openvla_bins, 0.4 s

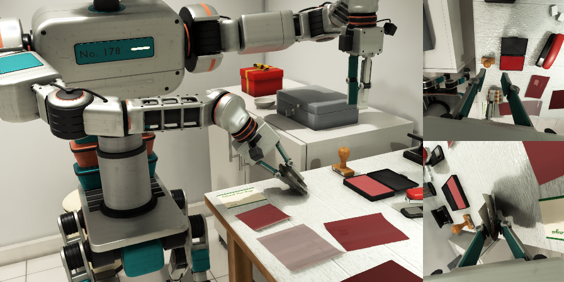R 207 94 1093, 68 64 37, -71 70 9, 16. L 366 -104 1086, 5 94 34, 19 33 -93, 39. Camera 1254, -5 -94 -34

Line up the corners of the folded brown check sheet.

116 119 136 127 126 135 64 128 128 128 128 128 128 69
